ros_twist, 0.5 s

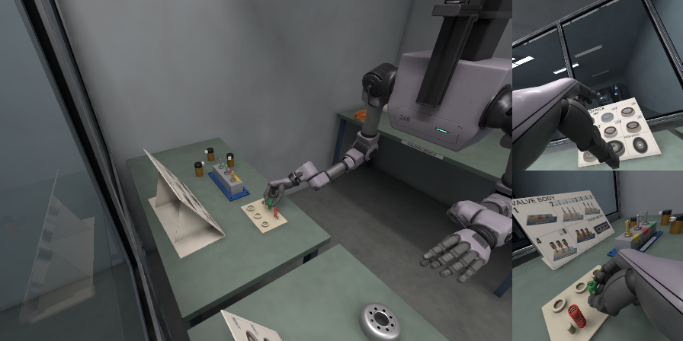R 452 -331 51, 65 35 -67, 50 -87 3, 9, tips 15 32 124, 21 57 125, 5 54 124, -11 40 62, -27 38 56. L 411 263 280, 78 -24 -58, -62 -22 -75, 96, tips 15 12 123, 26 -105 124, 5 -106 125, -16 -106 122, -40 -102 103. Base. Camera 960 384 786, -44 -72 -54, -85 52 0

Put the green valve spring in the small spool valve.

right_twist: {linear: {x: 0.032, y: -0.179, z: 0.098}, angular: {x: -0.01, y: 0.04, z: -0.26}}
right_gripper: {position: 0.000}
right_thumb: {thumb_x: 0.000, thumb_y: 0.000, thumb_z: 0.000}
right_index: {index_x: 0.000, index_y: 0.000, index_z: 0.000}
right_middle: {middle_x: 0.000, middle_y: 0.000, middle_z: 0.000}
right_ring: {ring_x: 0.000, ring_y: 0.002, ring_z: -0.008}
right_little: {little_x: 0.000, little_y: 0.002, little_z: -0.005}
left_twist: {linear: {x: 0.000, y: 0.000, z: 0.000}, angular: {x: 0.00, y: 0.00, z: 0.00}}
left_gripper: {position: 0.096}
left_thumb: {thumb_x: 0.000, thumb_y: 0.000, thumb_z: 0.000}
left_index: {index_x: 0.000, index_y: 0.000, index_z: 0.000}
left_middle: {middle_x: 0.000, middle_y: 0.000, middle_z: 0.000}
left_ring: {ring_x: 0.000, ring_y: 0.000, ring_z: 0.000}
left_little: {little_x: 0.000, little_y: 0.000, little_z: 0.000}
cmd_vel: {linear: {x: 0.000, y: 0.000}, angular: {z: 0.000}}
